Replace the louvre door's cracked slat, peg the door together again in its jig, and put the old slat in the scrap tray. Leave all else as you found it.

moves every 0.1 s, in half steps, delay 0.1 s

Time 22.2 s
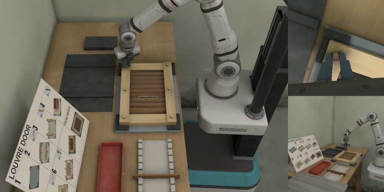C549 R480789547492598516591500542014e558674533

R498500501515498506500
R498500501515500506500
R499500502517500507500
R499498502517500507500
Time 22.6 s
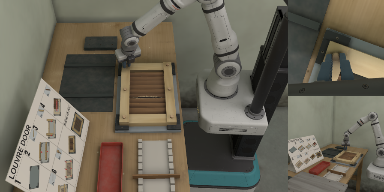C549 R480788547488596526590500543014e559674531

R499498502515500506500
R499498502513500506500
R498498499512500508500
R498500501511500505500
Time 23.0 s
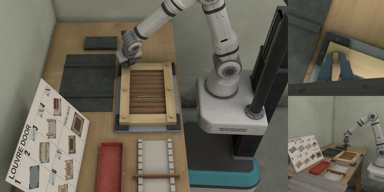C549 R480788547484593534590499543014e560673530

R499500502509500505500
hold
hold
hold
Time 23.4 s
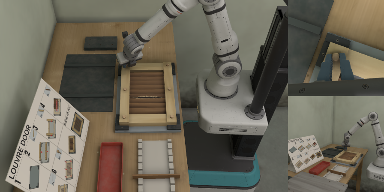C549 R480788547482590539590500543014e560673529

R500500500498500499500
R500500500495500496500
R502500501489500495500
R502500499484500491500
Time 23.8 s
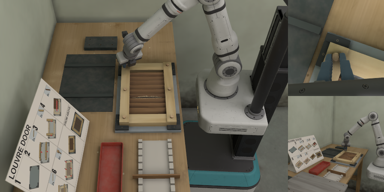C549 R480788547483591537590500543014e560673529

R502500499480500490500
R501500498478500490500
R502498499478500490500
R502498499478500490500
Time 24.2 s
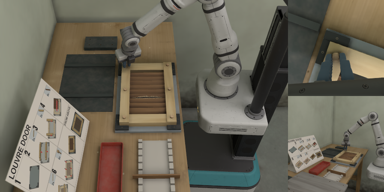C549 R480788547489596524590500543014e559673531

R502498499476500489500
R501498498476500489500
R501498498478500490500
R501498498482500491500
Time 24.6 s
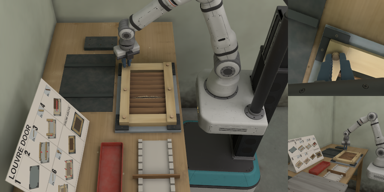C549 R480788547496600509590500543014e557674534

R501496498485500494500
R500496500489500495500
R500496500496500499500
hold
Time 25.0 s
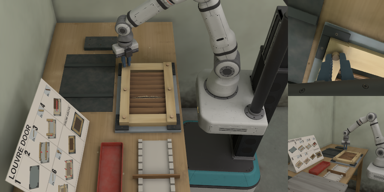C549 R480787547501600499590500543014e555675536

R501496498
R501496498502500501500
R501494498
hold
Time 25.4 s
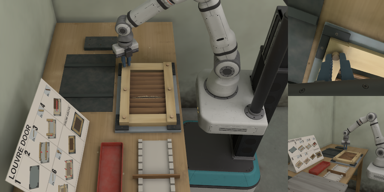C549 R480787547500600501590500543014e556675536

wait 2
R500498500
R500500500
R500502500
R500504500
hold
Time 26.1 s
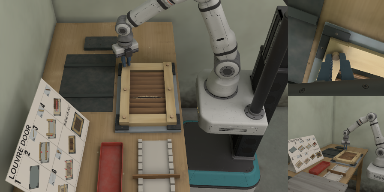C549 R480787547500600501590500543014e555675536

hold
R500500500500500500514
R500500500500500500509
hold
hold
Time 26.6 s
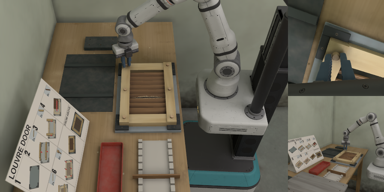C549 R480788547500600501590500543021e555675536

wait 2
R500502500
R500506500
R500508500
R500506500
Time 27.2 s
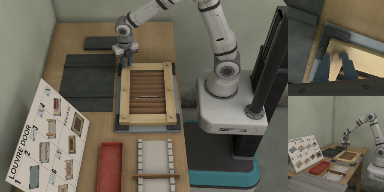C549 R480788547500600501590500543023e555675536

hold
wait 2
R500500500500500500478
hold
hold
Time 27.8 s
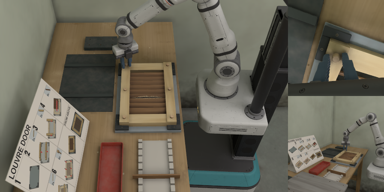C549 R480789547500600501590500543023e554676536

hold
hold
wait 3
R502500501502500501500
R501500502506500502500
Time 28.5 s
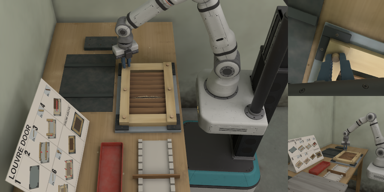C549 R480789547500600501590500543014e554676536

R501500502509500505500
R501500502511498505500
R501500502513498506500
R499500502515500506500
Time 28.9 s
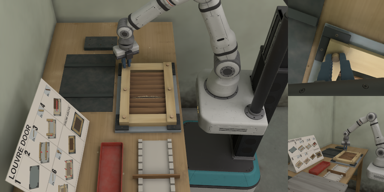C549 R480789547497600506590500543014e556675535

R499500502515500506500
R499500502517500507500
R499500504517498507500
R499500504517498507500
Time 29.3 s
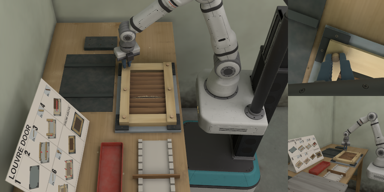C549 R480789547493599515591500542014e557674534

R499500502517500507500
R499500502517500507500
R499500504517500507500
R499500504515500506500
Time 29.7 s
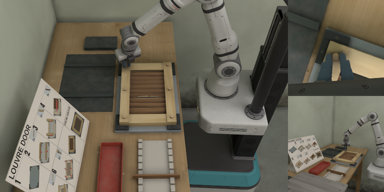C549 R480788547489596525590500543014e559674532

R499502504515500506500
R499502504515500506500
R499502504515500506500
R497500503515500506500
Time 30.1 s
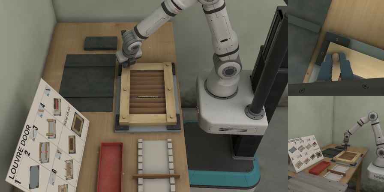C549 R480788547485593534590500543014e560673530

R497500503515500506500
R497500503512500508500
R497500503510500507500
R499500504509500505500
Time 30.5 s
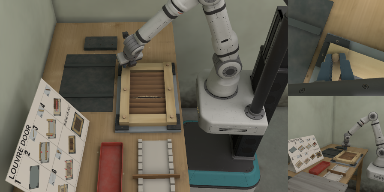C549 R480788548481589541590500543014e560673528

hold
hold
hold
R499502504502500501515
R499502504502500501511
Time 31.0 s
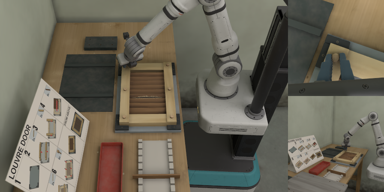C549 R480788548480588544590500543014e560673528

hold
hold
hold
hold
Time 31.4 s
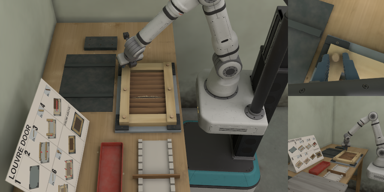C549 R480788548479587544590500543025e560673528

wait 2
R500502500499498498500
R500500500495496496500
R500500500491492493500
R498500499490488493500
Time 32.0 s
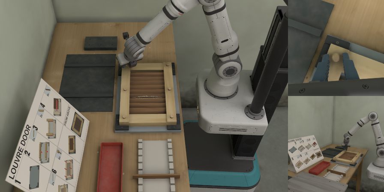C549 R480788548480588543590499544025e560673528

R498500499488486490500
R498500499486486490500
R500500500486486490500
R500498500486486490500
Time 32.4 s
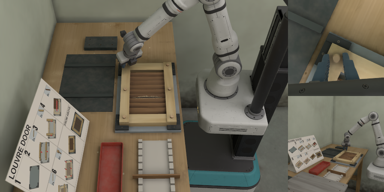C549 R479788548482592534586498552025e560673530

R500498500486486490500
R500498500486486490500
R500500500486486490500
R499498502486486490500
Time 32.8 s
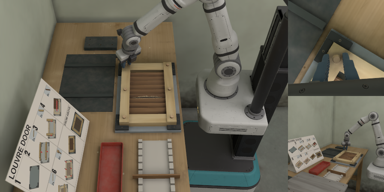C549 R479788548486596524580497560025e560673532

R499500502487484488500
R500500500487484488500
R500498500486486490500
R502496501486486490500
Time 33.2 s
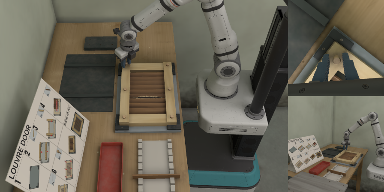C549 R479788548491599513573497569025e558674534

R501496502486486490500
R500498500488488490500
R500500500490492493500
R502502501493494494500
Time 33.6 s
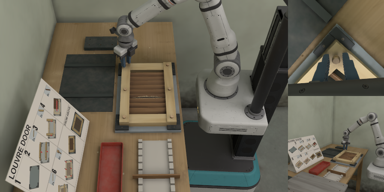C549 R479787548497600503566499575025e556675536

hold
hold
hold
R500498500500500500476
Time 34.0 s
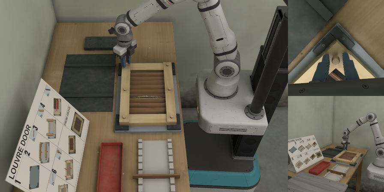C549 R480787548500600500564500577025e555676537

hold
hold
hold
hold
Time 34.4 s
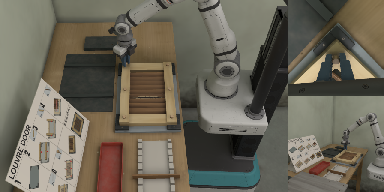C549 R479787548500600500564500577014e555675537

hold
R500500500500496500500
R500500500500494500500
R500498500500488500500
R500498500500482500500
